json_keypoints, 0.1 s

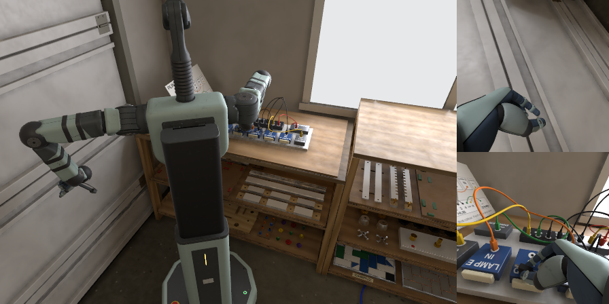R 585 -286 69, 48 46 -75, 69 -72 1, 1, tips 12 28 104, 14 47 106, 5 37 59, -8 34 52. L 167 594 96, -24 71 -66, -96 -26 8, 1, tips 13 -29 105, 13 -49 106, 5 -36 62, -8 -33 55. Base. Camera -914 3 996, 80 -12 -58, -17 -99 -3
{"right": {"points": [527.2, -340.8, 159.0, 577.3, -278.6, 68.9, 591.9, -293.7, 69.0], "thumb": [12.1, 28.4, 104.5], "index": [13.6, 47.4, 105.8], "middle": [5.2, 36.7, 59.3], "ring": [-8.4, 33.9, 52.4]}, "left": {"points": [195.6, 509.3, 175.4, 156.7, 591.8, 96.8, 176.7, 597.1, 95.2], "thumb": [13.0, -29.4, 104.6], "index": [13.4, -49.3, 105.6], "middle": [5.3, -36.2, 62.1], "ring": [-8.3, -33.3, 55.2]}, "base": [0.0, 0.0, 0.000]}

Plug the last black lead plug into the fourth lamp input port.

{"right": {"points": [527.1, -340.1, 155.4, 576.5, -278.0, 64.8, 590.4, -292.3, 64.8], "thumb": [14.4, 50.0, 95.9], "index": [16.9, 27.0, 96.7], "middle": [5.2, 36.8, 55.4], "ring": [-8.4, 33.9, 50.4]}, "left": {"points": [196.1, 509.2, 175.5, 157.1, 591.7, 96.9, 177.1, 597.0, 95.2], "thumb": [13.1, -29.0, 104.4], "index": [13.8, -49.8, 105.8], "middle": [5.3, -36.4, 61.7], "ring": [-8.4, -33.8, 55.3]}}
